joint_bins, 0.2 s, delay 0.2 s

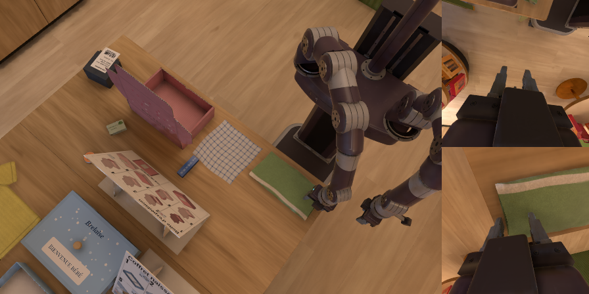R joints -47 64 19 66 -8 37 53, 383 135 31, 0 -12 -99, 2 -99 12, 54. L joints 21 27 29 115 -2 8 -108, 339 297 123, 0 0 -100, -100 -2 0, 36. Torso joints 808. Base. Camera 873 13 1355, -30 -21 -93, -64 76 4

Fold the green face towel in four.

128 132 128 125 128 127 128 147 128 128 128 128 128 128 128 98 128 128 128 128
